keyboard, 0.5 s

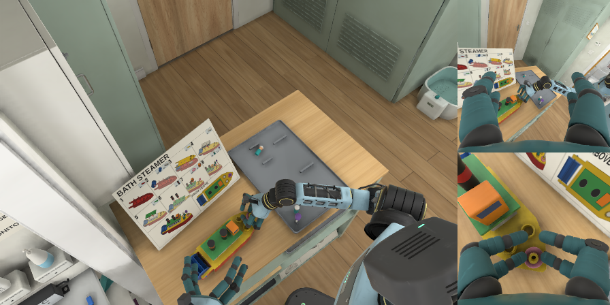R -14 1182 466, -63 78 -3, -5 0 100, 13, tips 19 -15 109, 19 14 109, -19 18 111, -19 -18 111. L -81 818 199, 20 18 96, 92 -38 -12, 112, tips 19 66 131, 19 -66 131, -19 -66 131, -19 66 131. Base. Camera 1241, -5 85 53, 100 6 0

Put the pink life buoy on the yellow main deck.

R> d1 f1 w1 z23 thumb 0 -7 2 index 0 7 2 middle 0 11 9 ring 0 -10 8
